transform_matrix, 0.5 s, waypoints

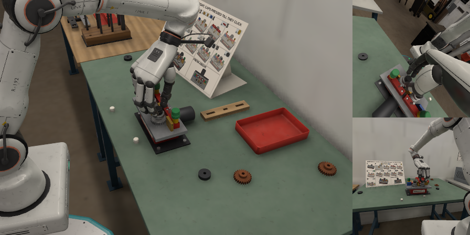R 485 135 126, 0 0 -100, -82 -57 0, 26, tips 21 42 176, 33 90 178, 9 90 178, -14 57 93, -31 55 85. Base. Camera 358 -676 755, 17 75 -64, 98 -22 0
matrix: 0.570 -0.822 -0.002 0.485 -0.822 -0.570 0.004 0.135 -0.005 -0.001 -1.000 0.126; gripper: 0.026; thumb: 0.021 0.042 0.176; index: 0.033 0.090 0.178; middle: 0.009 0.090 0.178; ring: -0.014 0.057 0.093; little: -0.031 0.055 0.085
base: 0.000 0.000 0.000

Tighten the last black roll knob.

matrix: 0.568 -0.823 -0.002 0.485 -0.823 -0.568 0.003 0.135 -0.004 0.000 -1.000 0.126; gripper: 0.004; thumb: 0.022 0.051 0.176; index: 0.033 0.085 0.178; middle: 0.009 0.082 0.177; little: -0.030 0.056 0.084
